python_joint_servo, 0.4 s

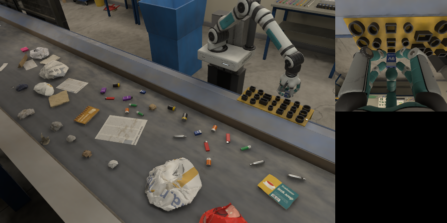R joints -69 37 83 15 65 -154, 216 577 272, -25 0 -97, -79 -58 20, 33, tips 0 -31 147, 29 -9 147, 13 17 148, 13 -17 93, -19 -6 149. Torso joints 796. Base. Camera 1488 843 1189, -53 -53 -66, -65 76 -8
arm.servo_j([-1.205, 0.654, 1.453, 0.265, 1.134, -2.683])
arm.gripper.move(0.033)
arm.move_thumb(0.000, -0.031, 0.147)
arm.move_index(0.029, -0.009, 0.147)
arm.move_middle(0.013, 0.017, 0.148)
arm.move_ring(0.013, -0.017, 0.093)
arm.move_little(-0.019, -0.006, 0.149)
torso.move(0.796)
base.move(0.000, 0.000, 0.000)

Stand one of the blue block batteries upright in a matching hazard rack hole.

arm.servo_j([-1.189, 0.738, 1.454, 0.322, 1.084, -2.744])
arm.gripper.move(0.032)
arm.move_thumb(0.000, -0.032, 0.147)
arm.move_middle(0.011, 0.016, 0.147)
arm.move_ring(0.013, -0.017, 0.094)
arm.move_little(-0.018, -0.006, 0.147)
